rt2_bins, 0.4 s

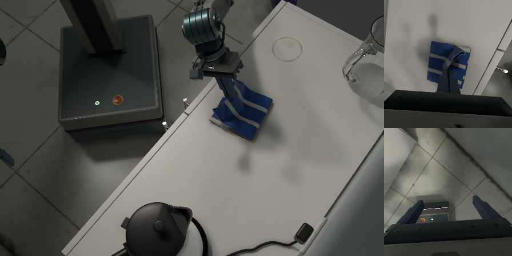R 599 -240 699, 0 0 -100, 0 -100 0, 110. L 564 478 874, 34 25 -91, -46 -80 -39, 2. Camera 1101 413 1839, -42 -4 -91, 10 99 -9

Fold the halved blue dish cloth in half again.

0 128 128 128 128 128 128 0 150 158 157 120 134 126 255
